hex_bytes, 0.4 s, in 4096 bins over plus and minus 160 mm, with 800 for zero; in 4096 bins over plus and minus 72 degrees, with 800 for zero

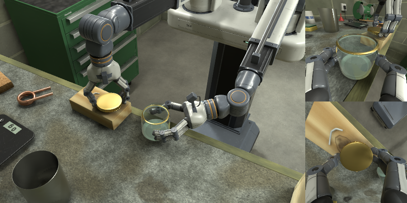R -145 581 611, 0 100 0, 97 0 22, 71, tips 0 -45 145, 12 42 147, -12 45 146. L 3 607 538, -97 21 -12, -13 0 99, 76, tips 0 48 145, 12 -46 147, -12 -45 146. Camera 645, -1 69 72, 100 1 0

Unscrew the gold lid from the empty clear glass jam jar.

8008058198008008008EA80080080080080080080080080080080080080080080083A800800800800800800800800800
